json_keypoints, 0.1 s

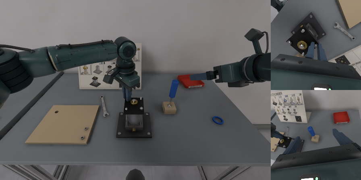R 484 -257 279, 77 28 -57, 34 -94 0, 110. L 499 35 159, 0 0 -100, 78 63 0, 12. Base. Head 0 38. Camera 116 0 495, 79 0 -62, 0 -100 0
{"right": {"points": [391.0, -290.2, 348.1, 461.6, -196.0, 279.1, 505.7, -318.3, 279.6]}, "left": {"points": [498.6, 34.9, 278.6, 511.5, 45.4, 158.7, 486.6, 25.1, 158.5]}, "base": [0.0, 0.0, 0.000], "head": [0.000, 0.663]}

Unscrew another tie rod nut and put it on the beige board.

{"right": {"points": [390.7, -290.4, 348.3, 461.3, -196.2, 279.4, 505.4, -318.5, 279.9]}, "left": {"points": [497.7, 35.2, 278.3, 501.7, 44.6, 158.3, 494.6, 25.8, 158.3]}, "head": [0.002, 0.661]}
